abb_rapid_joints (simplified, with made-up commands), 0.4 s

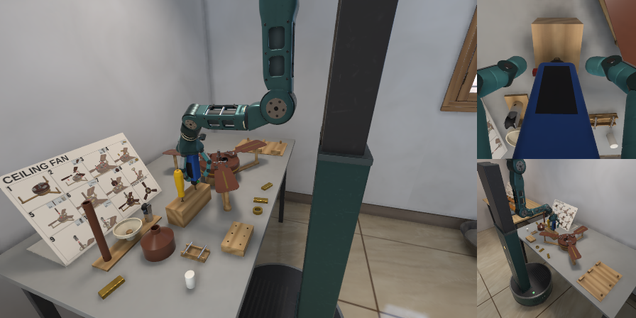R joints -3 -11 99 -26 -57 -136, 369 -25 859, 0 0 -100, -84 54 0, 65, tips 0 -45 153, 38 22 153, -29 16 153. Torso joints 842. Base. Camera -65 596 1249, 34 -85 -41, -93 -36 -3
MoveAbsJ [-3.1,-10.9,98.9,-26.4,-56.8,-136.1], v10, fine, tool0;
g_MoveTo 64.6;
Set_thumb [0.0,-44.9,152.9];
Set_index [38.1,22.0,152.6];
Set_middle [-28.6,16.5,152.7];
Set_torso [841.6];
Set_base [0.0,0.0,0.0];

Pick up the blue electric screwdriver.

MoveAbsJ [-3.1,-10.9,99.1,-26.4,-56.8,-136.1], v10, fine, tool0;
g_MoveTo 52.3;
Set_thumb [0.0,-37.7,152.9];
Set_index [34.1,19.0,152.6];
Set_middle [-23.6,13.5,152.7];
